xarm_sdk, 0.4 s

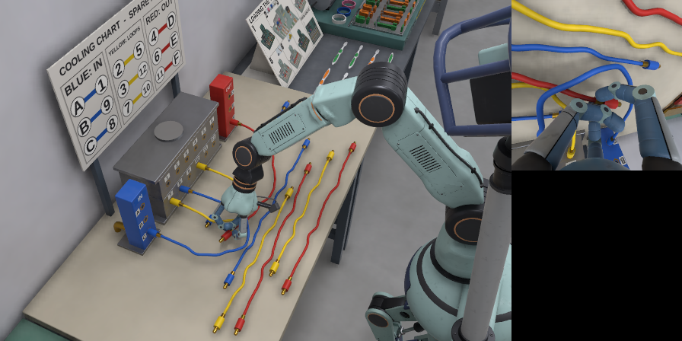R 508 166 899, 10 34 -93, 25 90 35, 17, tips 0 29 102, 10 1 130, -10 1 130. Base. Camera 89 896 2014, 30 -63 -72, -91 -42 -1
arm.set_servo_cartesian([508.1, 165.8, 899.4, 159.2, 0.2, 164.1])
arm.set_gripper_position(100)
arm.move_thumb(0.0, 28.7, 102.2)
arm.move_index(10.1, 1.1, 129.8)
arm.move_middle(-10.1, 1.0, 129.9)
base.move(0.0, 0.0, 0.0)

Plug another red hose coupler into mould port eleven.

arm.set_servo_cartesian([514.9, 122.8, 989.6, 153.9, -0.1, 157.0])
arm.set_gripper_position(10)
arm.move_thumb(0.0, 28.1, 101.7)
arm.move_index(-1.9, 0.7, 122.9)
arm.move_middle(1.9, 0.6, 123.0)
base.move(0.0, 0.1, 0.0)
